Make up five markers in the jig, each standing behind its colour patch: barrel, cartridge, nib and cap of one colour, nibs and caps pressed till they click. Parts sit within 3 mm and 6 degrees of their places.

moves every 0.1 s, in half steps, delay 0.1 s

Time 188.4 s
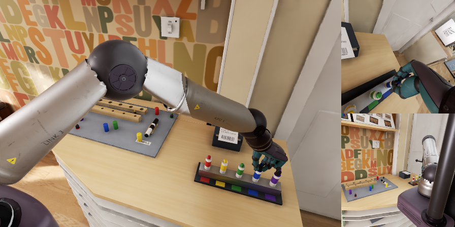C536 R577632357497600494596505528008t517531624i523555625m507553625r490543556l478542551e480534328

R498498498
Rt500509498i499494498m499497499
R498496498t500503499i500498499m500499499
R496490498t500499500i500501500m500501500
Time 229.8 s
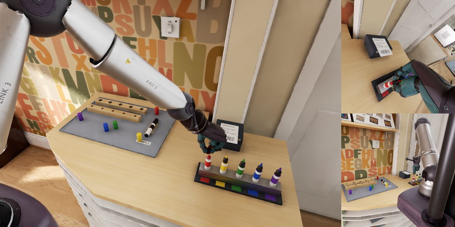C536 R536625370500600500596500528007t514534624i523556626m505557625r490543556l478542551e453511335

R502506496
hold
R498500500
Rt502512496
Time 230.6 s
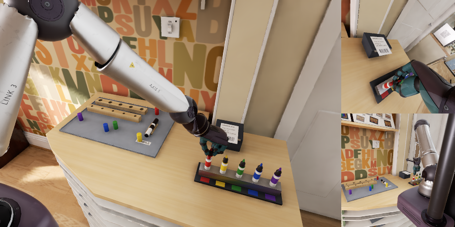C536 R537627369500600500596500527007t515535624i523557626m505557625r490543556l478542551e454512336

R496498498
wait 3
R498500500
R498502502
R498504504498500498500
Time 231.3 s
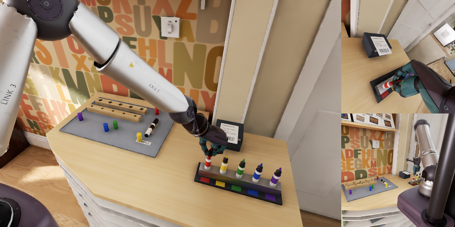C536 R536627369500600500596500527007t515535624i523557626m505557625r490543556l478542551e454512336

R498508502
R496510501
R498512498t500511497i499493497
R498510498
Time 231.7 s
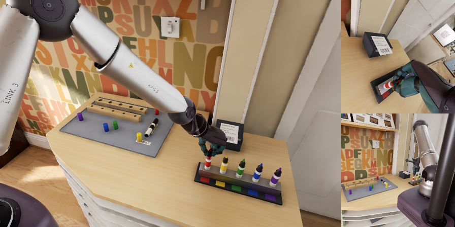C536 R536628370501600499596499527007t515535624i523557626m505557625r490543556l478542551e453513338

R500512498
R498512498
R498512498
R498512498
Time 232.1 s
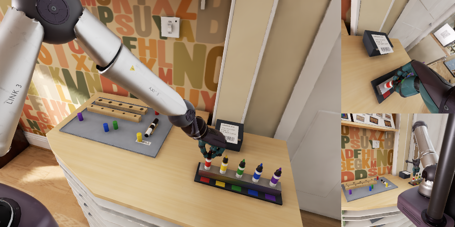C536 R536631370501600499596499528007t514534624i524556625m505557625r490543556l478542551e454514339

R498512498
R498512500
R498516500
R498498498
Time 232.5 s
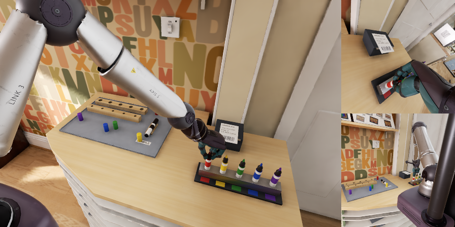C536 R536632370501600499596499528007t514534624i524556625m505557625r490543556l478542551e454515340

hold
Rt502513496i499495498
hold
hold
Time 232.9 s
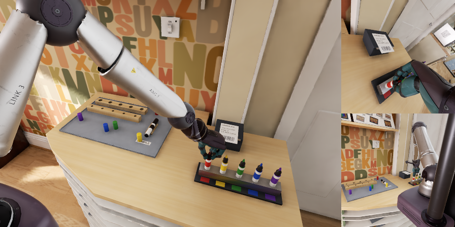C536 R536632370501600499596499528007t514534624i524556625m505556625r490543556l478542551e454515340

hold
R498496500t501507498i499497499m500497499
R498490500t500501500i500499500m500499500
R498474500t500498500i500502500m500502500
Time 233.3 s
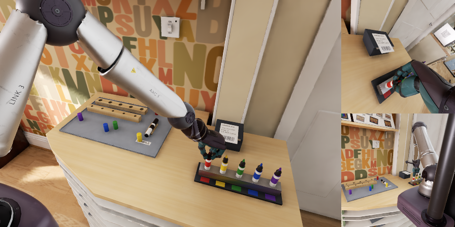C536 R536632370501600499596499527007t515534624i524556625m505557625r490543556l478542551e454515340

R496456499t500496500i500504500m500504500
R485438504500498500500t500492500i500510500m500510500r500499502l500499501
R470430514500494500500t500486500i500516500m500516500r500498504l501498503
R437446532500488500500t500490500i500513500r500497505l501498506
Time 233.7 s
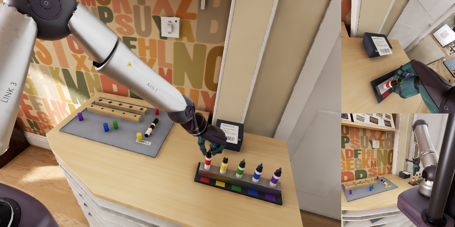C536 R535624371501600499596499528021t515527625i524564625m505564625r490542557l478541551e449509336

R407474547500482500500m501507500r500499506l500500504
R388498558500478500500l500499502
R381510561500478500500r500500504l500500502
R381514561500478500500r500500502
